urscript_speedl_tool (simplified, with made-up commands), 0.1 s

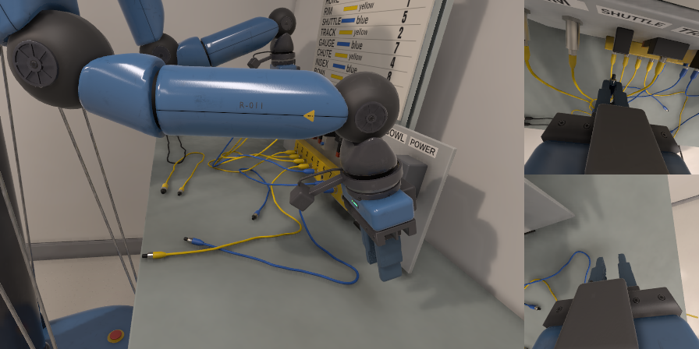R 198 259 361, 37 92 6, 17 0 -99, 25. L 83 167 930, 17 98 5, 26 0 -97, 10. Base. Camera 362, 4 38 92, 99 -12 0

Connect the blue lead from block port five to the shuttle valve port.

right: speedl(in_tool([0.000, 0.000, 0.000, 0.00, 0.00, 0.00]), a=5)
right: rq_move(186)
left: speedl(in_tool([0.055, -0.005, 0.028, 0.00, 0.00, 0.00]), a=5)
left: rq_move(255)
set_base([0.000, 0.000, 0.00])
